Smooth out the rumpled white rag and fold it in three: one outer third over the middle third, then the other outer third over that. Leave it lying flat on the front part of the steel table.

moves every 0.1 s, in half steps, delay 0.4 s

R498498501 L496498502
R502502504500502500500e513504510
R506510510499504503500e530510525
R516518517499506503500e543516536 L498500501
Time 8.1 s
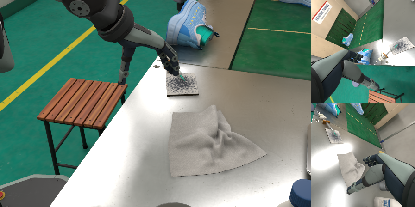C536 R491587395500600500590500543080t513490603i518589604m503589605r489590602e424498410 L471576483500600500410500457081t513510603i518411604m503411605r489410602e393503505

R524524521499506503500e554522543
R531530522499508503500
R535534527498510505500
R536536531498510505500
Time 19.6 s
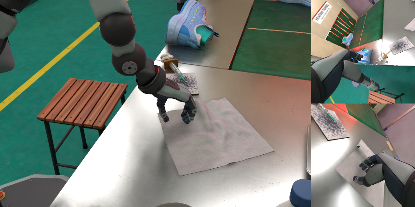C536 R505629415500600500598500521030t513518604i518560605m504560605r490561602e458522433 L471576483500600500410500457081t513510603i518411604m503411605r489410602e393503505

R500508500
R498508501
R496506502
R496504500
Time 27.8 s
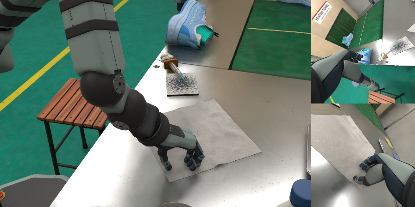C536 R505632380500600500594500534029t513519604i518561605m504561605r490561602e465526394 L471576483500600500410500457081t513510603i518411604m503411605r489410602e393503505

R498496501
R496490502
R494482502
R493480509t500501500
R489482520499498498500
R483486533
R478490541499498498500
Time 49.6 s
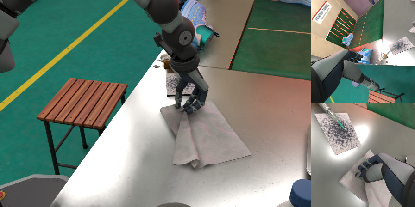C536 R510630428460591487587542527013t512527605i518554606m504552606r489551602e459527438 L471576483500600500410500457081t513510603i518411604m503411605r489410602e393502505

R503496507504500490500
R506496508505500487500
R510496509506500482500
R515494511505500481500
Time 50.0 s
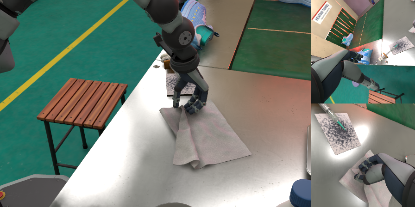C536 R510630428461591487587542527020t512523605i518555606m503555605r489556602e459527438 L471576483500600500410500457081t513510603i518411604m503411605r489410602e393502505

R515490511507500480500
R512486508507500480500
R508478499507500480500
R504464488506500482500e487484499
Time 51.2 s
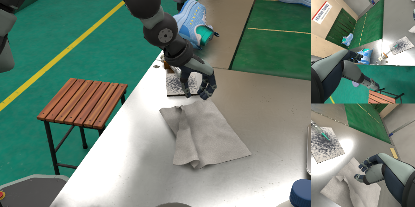C536 R517619426493600498595507530019t512524605i518555606m503555605r489556602e454520436 L471576483500600500410500457081t513510603i518411604m503411605r489410602e393502505

R489496468501500497500
R489498474501500497500
R492500481
hold
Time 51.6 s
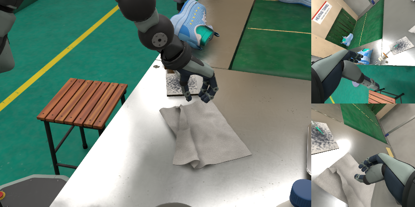C536 R516616418498600499595503530019t512524604i518555606m503555605r489556602e454517430 L471576483500600500410500457081t513510603i518411604m503411605r489410602e393502505

R496498500
hold
hold
R494498492502498499500t500501500i500498500m500499500r500498500
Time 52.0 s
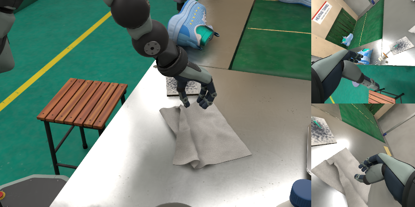C536 R515616412499600499596501530019t512524604i518555606m503555605r489556602e455516425 L471576483500600500410500457081t513510603i518411604m503411605r489410602e393502505

R492500480502496499500t501506499i500496499m500498499
R488500466499494498500t500501500i500498500m500498500
R485502459499492498500t500503499i500498499
R482502456502492499500t500499500i500501500
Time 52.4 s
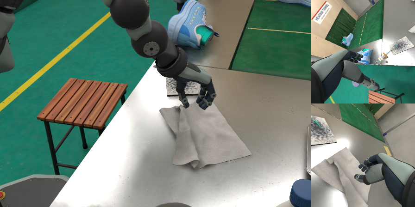C536 R515616412499600499596501530019t512524604i518555606m503555605r489556602e455516425 L471576483500600500410500457081t513510603i518411604m503411605r489410602e393502505

R481504454502492499500
R481508454499490498500
R481510454499488498500
R483514457501488497500
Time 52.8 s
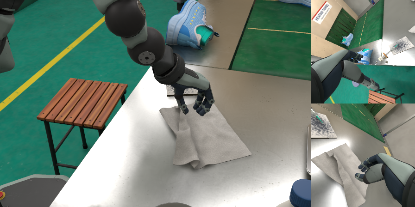C536 R513617405500600500594500534014t513527604i518553605m503553605r489554602e457516418 L471576483500600500410500457081t513510603i518411604m503411605r489410602e393502505

R484518461502490499500
R486520465500492500500
R486522471499494498500
R486526477501496497500
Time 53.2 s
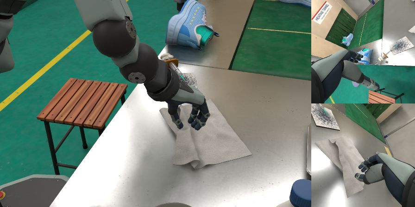C536 R509619395501600500591499541014t513526604i518553605m503553605r489554602e459517407 L471576483500600500410500457081t513510603i518411604m503411605r489410602e393502505

R488528481502496499500
R491526484500496500500
R494520490
R496510495
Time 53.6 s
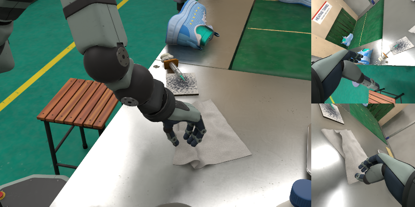C536 R507623387502600501589498546014t513526604i518553605m503553605r489554602e462520397 L471576483500600500410500457081t513510603i518411604m503411605r489410602e393502505

hold
hold
hold
hold
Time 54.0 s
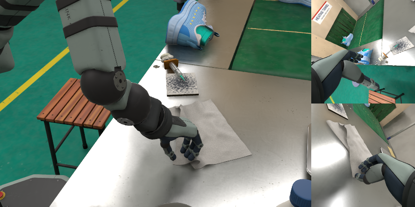C536 R505629384502600502587497549014t513526604i518553605m503553605r489554602e464525392 L471576483500600500410500457081t513510603i518411604m503411605r489410602e393502505

R499502503
R499504503
R499506503
R498506501
R498504501
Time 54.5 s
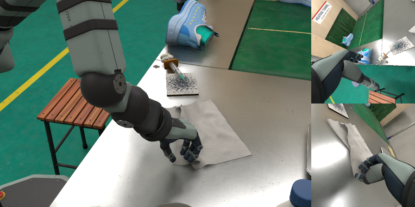C536 R505630383502600501587497549014t513526604i518553605m503553605r489554602e464525392 L471576483500600500410500457081t513510603i518411604m503411605r489410602e393502505

R496504502
R496504502
R498504501
R498498501
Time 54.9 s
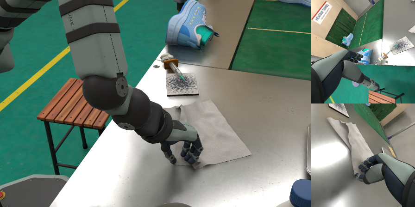C536 R505631384502600501587497549014t513526604i518553605m503553605r489554602e465526391 L471576483500600500410500457081t513510603i518411604m503411605r489410602e393502505

Rt500499501
hold
hold
hold
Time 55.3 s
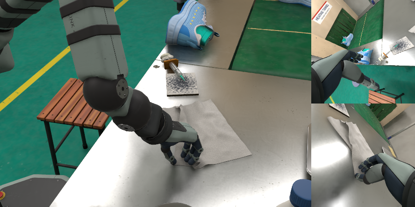C536 R505632384502600501587497549014t513526604i518553605m503553605r489554602e465527391 L471576483500600500410500457081t513510603i518411604m503411605r489410602e393502505

Rt500499500
hold
hold
R497502499
hold
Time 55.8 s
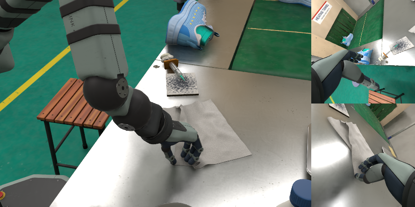C536 R505632384502600501587497549014t513526605i518553605m503553605r489554602e465527391 L471576483500600500410500457081t513510603i518411604m503411605r489410602e393502505

hold
R498502501t499498500
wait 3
Rt500502500i500498500m500496500r500496500
Rt500503500i500496500m500495500r500494500
Rt500504500m500495500
Ri500496500m500495500r500494500
Rt500503500i500496500m500495500r500494500
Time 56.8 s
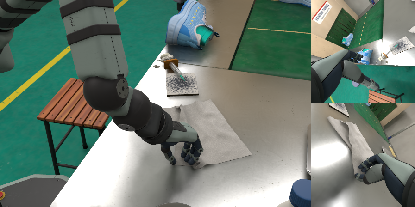C536 R505632384502600501587497549014t513526604i518553605m503553605r489554602e465527391 L471576483500600500410500457081t513510603i518411604m503411605r489410602e393502505

R496502502t500503500i500496500m500495500r500494500
Rt500503500i500496500m500495500r500494499
Rt500503500i500495500m500495500r500494499
Rt500503500m500495500
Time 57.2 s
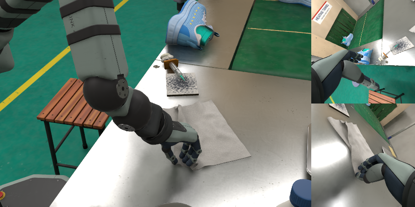C536 R505632384502600501587497549006t513529604i518549605m503547605r489548603e465527391 L471576483500600500410500457081t513510603i518411604m503411605r489410602e393502505

Rt500504500i500495499r500498500
R497504499i500495499
Rt500505500
Rt500506500
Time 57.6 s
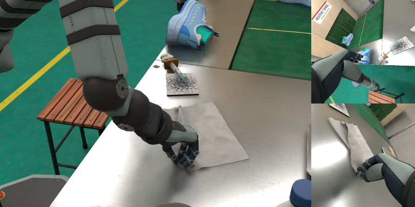C536 R505632384502600501587497549000t513532604i518544605m503541605r489540602e465527391 L471576483500600500410500457081t513510603i518411604m503411605r489410602e393502505

Rt500506500
Rt500506499i499497499
Rt500509497i499494498m500498499
Rt501514495i499491496m501496498
